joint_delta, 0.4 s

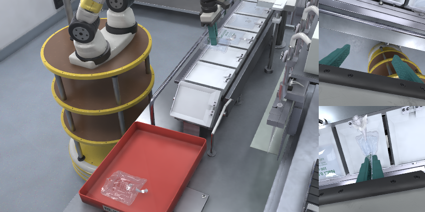R joints -19 30 2 89 -16 55 28, 647 3 250, 18 0 -98, 1 -100 0, 6. L joints 10 2 -11 109 -9 66 -18, 448 343 308, 0 0 -100, 0 -100 0, 110. Camera 1103 -1305 1071, -38 66 -65, 89 46 -6

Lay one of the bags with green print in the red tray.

R586445494533521503396499
